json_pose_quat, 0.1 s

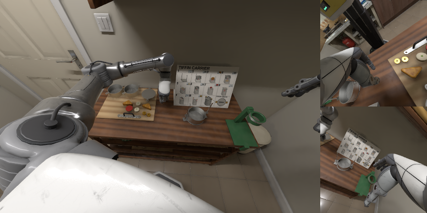R 463 -251 423, 0 0 -100, 97 25 0, 104, tips 9 -10 133, 25 112 135, 7 113 135, -11 113 131. L 559 225 149, 12 6 -99, 91 40 13, 15, tips 15 -29 135, 16 -72 135, 7 -47 80, -11 -44 71. Base. Head 25 51. Camera 124 32 661, 57 27 -78, 43 -90 0
{"right": {"position": [0.463, -0.251, 0.423], "rotation": [0.002, -0.611, -0.792, 0.001], "gripper": 0.104, "thumb": [0.009, -0.010, 0.133], "index": [0.025, 0.112, 0.135], "middle": [0.007, 0.113, 0.135], "ring": [-0.011, 0.113, 0.131]}, "left": {"position": [0.559, 0.225, 0.149], "rotation": [0.035, 0.545, 0.836, 0.057], "gripper": 0.015, "thumb": [0.015, -0.029, 0.135], "index": [0.016, -0.072, 0.135], "middle": [0.007, -0.047, 0.080], "ring": [-0.011, -0.044, 0.071]}, "base": [0.000, 0.000, 0.000], "head": [0.440, 0.890]}

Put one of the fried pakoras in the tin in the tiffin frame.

{"right": {"rotation": [0.001, -0.611, -0.792, 0.001]}, "left": {"position": [0.557, 0.285, 0.131], "rotation": [0.026, 0.557, 0.829, 0.041], "thumb": [0.015, -0.028, 0.135], "index": [0.017, -0.073, 0.136], "ring": [-0.011, -0.043, 0.071]}}
